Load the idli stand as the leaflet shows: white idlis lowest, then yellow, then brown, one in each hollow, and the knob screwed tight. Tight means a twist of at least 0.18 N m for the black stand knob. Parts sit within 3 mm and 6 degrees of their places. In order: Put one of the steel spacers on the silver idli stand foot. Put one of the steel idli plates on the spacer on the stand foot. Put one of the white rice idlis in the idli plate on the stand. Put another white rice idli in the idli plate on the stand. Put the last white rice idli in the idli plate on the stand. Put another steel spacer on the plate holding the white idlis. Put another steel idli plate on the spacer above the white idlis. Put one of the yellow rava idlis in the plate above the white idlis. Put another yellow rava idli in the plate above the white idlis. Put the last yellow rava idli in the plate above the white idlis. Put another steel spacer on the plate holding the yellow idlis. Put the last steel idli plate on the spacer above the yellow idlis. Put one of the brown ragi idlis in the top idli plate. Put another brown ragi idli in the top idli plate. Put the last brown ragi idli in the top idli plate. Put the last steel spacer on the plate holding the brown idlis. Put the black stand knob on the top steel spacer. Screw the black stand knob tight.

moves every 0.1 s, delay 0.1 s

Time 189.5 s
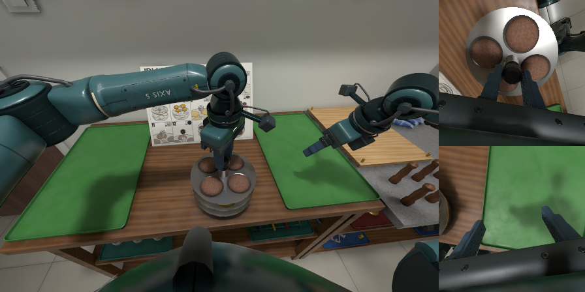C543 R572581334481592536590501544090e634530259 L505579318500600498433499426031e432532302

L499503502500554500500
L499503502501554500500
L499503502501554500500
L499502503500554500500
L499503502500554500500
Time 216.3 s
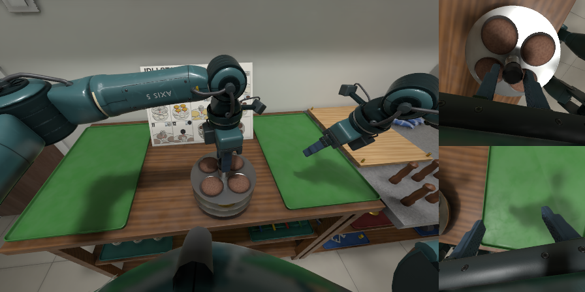C543 R572581334481592536590501544090e634529259 L505581319501600499544499410039e432531302

L500500500500482500500
hold
hold
L500500500500500500479
hold
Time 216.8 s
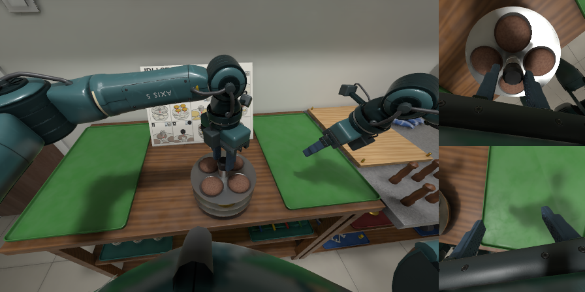C543 R572581334481592536590501544090e634529259 L505581319501600499565499424038e432531302

hold
hold
L499500501501500500500
hold
L499500501500511500500
L498500501500530500500
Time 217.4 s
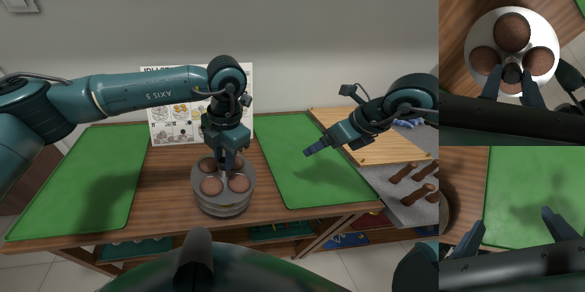C543 R572581334481592536590501544090e634529259 L505581319502600499560498420031e432531302

L498501501501543500500
L498501501500547500500
L499501501500547500500
L499502501500547500500
L499502501501548500500
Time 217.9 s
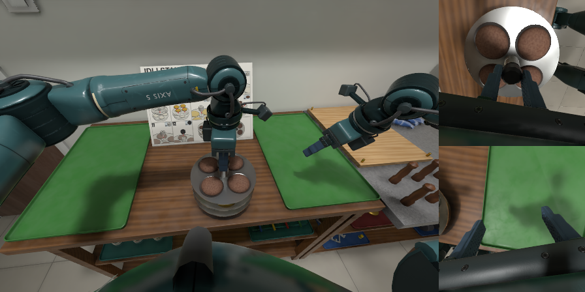C543 R572581334481592536590501544090e634530259 L505581319501600498488498401031e432531302

L499502502501548500500
L499502502500548500500
L499502502501548500500
L499502502501548500500
L499501502501547500500
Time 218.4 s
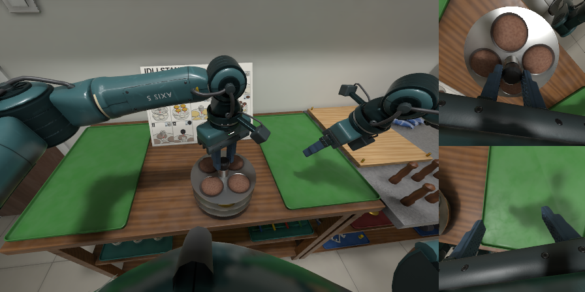C543 R572581334481592536590501544090e634530259 L505581318499600498415498448031e432532302

L499501502501537500500
L499501502500519500500
hold
hold
L499501502501501500514
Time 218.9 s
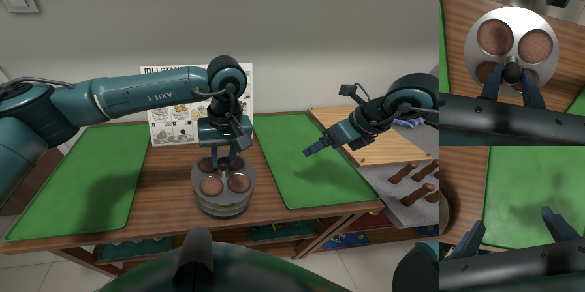C543 R572581334481592536590501544090e634530259 L504581318499600498401498487031e432532302

hold
hold
hold
L500498500
L500489500
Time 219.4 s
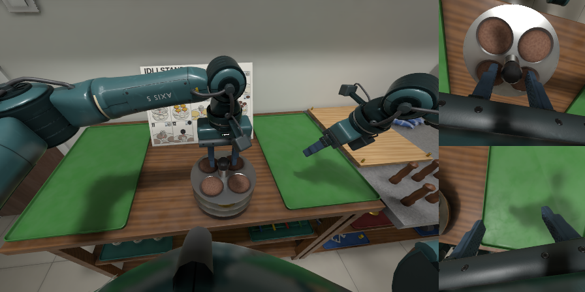C543 R572581334481592536590501544090e634530259 L504581319499600499401499487045e432532302

L499477499500500500540
L492467496500501500540
L482462494500500500540e484475494
L469467492500500500535e471473489
L459475490e461479485
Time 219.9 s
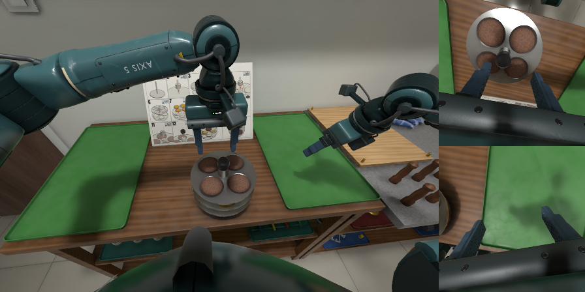C543 R572581334481592536590501544090e634529259 L496564316499600500401499488074e424521299

L456483489e458481481
L458487489e461486480
L466490490e469494483
L474492492
L486495495
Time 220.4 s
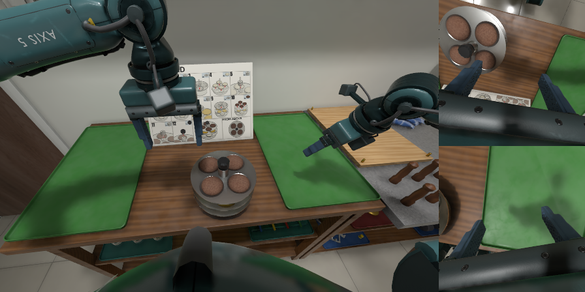C543 R572581334481592536590501544090e634529259 L476557311499600500401499488091e406516290

hold
hold
hold
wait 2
L500501501
L499501501
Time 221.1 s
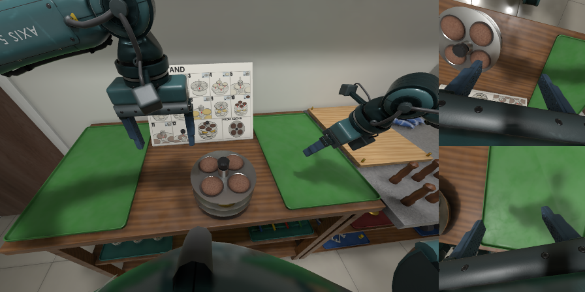C543 R572581334481592536590501544090e634529259 L475556310499600499401499488091e405516289

hold
hold
hold
hold
hold
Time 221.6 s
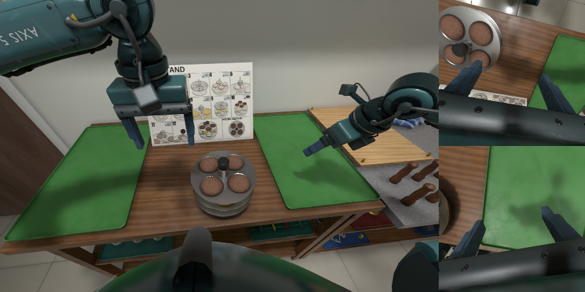C543 R572581334481592536590501544090e634529259 L475556310499600499401499488091e405516289

hold
hold
hold
hold
hold
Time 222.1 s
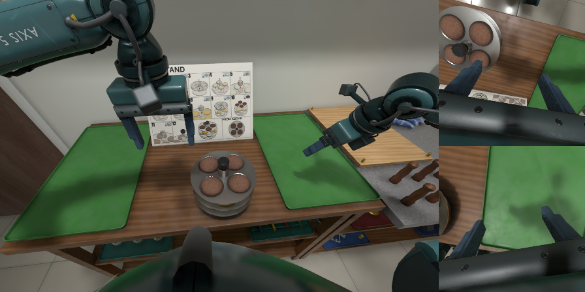C543 R572581334481592536590501544090e634529259 L475556310499600499401499488091e405516289

done
